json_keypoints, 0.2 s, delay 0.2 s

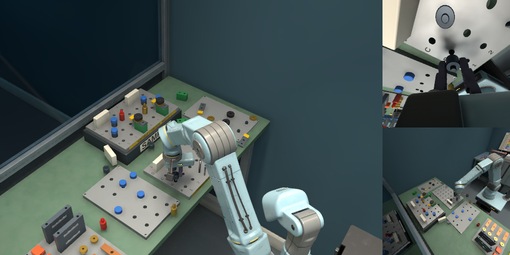R 505 -178 921, -1 0 -100, -70 -71 1, 24. Base. Camera -138 662 2070, 42 -63 -66, -81 -59 4
{"arm": {"points": [505.8, -177.8, 1040.7, 520.1, -162.7, 920.5, 489.5, -193.8, 920.9]}, "base": [0.0, 0.0, 0.000]}

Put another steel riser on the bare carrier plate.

{"arm": {"points": [505.3, -178.2, 1039.1, 516.8, -167.0, 918.9, 492.9, -191.2, 919.2]}}
